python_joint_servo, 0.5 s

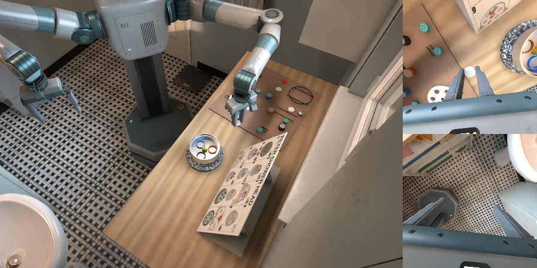R joints -15 125 19 122 -60 73 -142, 447 -404 251, 0 0 -100, 0 -100 0, 128. L joints 97 47 -100 97 -86 85 -117, 629 297 95, 0 0 -100, 22 -97 0, 29. Torso joints 679. Base. Camera 1245 -96 1088, -52 18 -84, 35 94 -1
right.servo_j([-0.270, 2.186, 0.333, 2.126, -1.052, 1.277, -2.477])
right.gripper.move(0.128)
left.servo_j([1.686, 0.822, -1.738, 1.700, -1.506, 1.482, -2.049])
left.gripper.move(0.029)
torso.move(0.679)
base.move(0.000, 0.000, 0.000)

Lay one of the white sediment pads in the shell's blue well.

right.servo_j([-0.270, 2.184, 0.332, 2.128, -1.054, 1.275, -2.475])
left.servo_j([1.702, 0.557, -1.707, 1.602, -1.461, 1.497, -1.873])
left.gripper.move(0.020)
torso.move(0.680)
